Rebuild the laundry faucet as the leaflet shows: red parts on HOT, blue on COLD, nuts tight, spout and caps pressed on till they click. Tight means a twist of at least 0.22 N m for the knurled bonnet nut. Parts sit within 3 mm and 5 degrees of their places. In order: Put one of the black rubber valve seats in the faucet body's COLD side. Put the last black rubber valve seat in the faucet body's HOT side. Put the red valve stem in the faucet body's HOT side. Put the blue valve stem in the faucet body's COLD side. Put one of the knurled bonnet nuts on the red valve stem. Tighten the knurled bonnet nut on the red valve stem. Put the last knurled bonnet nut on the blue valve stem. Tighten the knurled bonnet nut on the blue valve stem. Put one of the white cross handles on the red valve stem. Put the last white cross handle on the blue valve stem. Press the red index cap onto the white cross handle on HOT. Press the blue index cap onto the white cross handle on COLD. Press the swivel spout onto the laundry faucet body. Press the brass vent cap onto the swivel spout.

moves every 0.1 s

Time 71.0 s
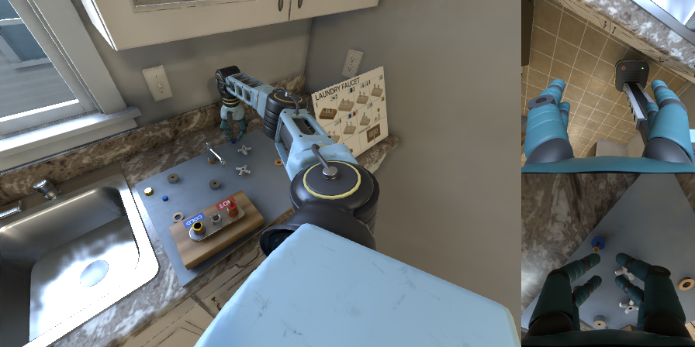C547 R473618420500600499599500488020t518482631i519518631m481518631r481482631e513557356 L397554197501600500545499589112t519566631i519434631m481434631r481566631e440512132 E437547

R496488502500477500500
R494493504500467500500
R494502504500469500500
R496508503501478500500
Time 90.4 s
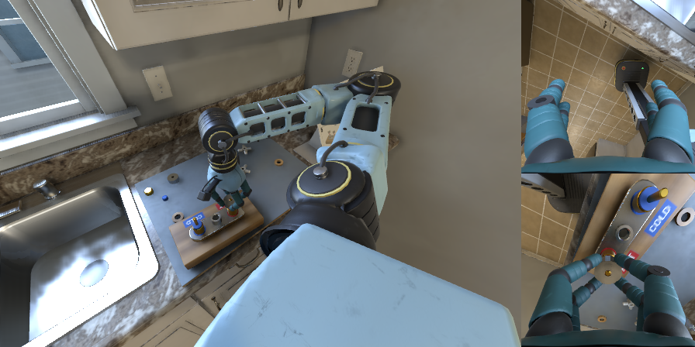C547 R479608333500600501410500543015t518484630i519515630m481516630r481484630e553545350 L397554197501600500545499589112t519566631i519434631m481434631r481566631e439512133 E437547

R501506500
R501506500
R501507500
R501507499
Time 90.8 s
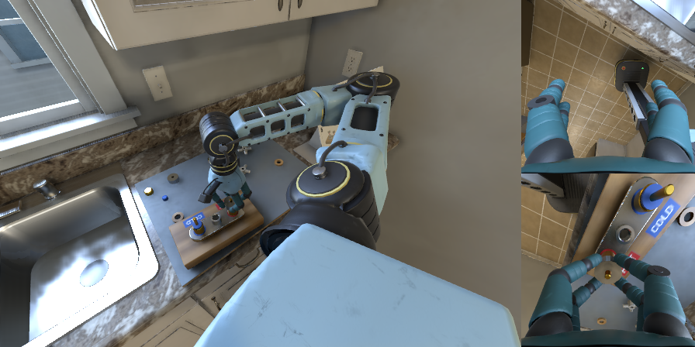C547 R479610333500600501410500543015t518484630i519515630m481516630r481484630e553545350 L397554197501600500545499589112t519566631i519434631m481434631r481566631e439512133 E437547

R501507499
R501506499
R501506499
R501506499
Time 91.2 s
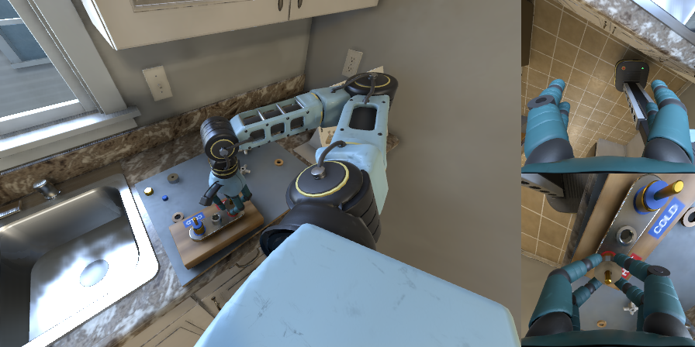C547 R479612333500600501410500543015t518484630i519515630m481516630r481484630e553545350 L397554197501600500545499589112t519566631i519434631m481434631r481566631e439512133 E437547

R501505500
hold
Rt500505498i500490496m500490496r500510496
R501499499t500506498i500489496m500489496r500511496
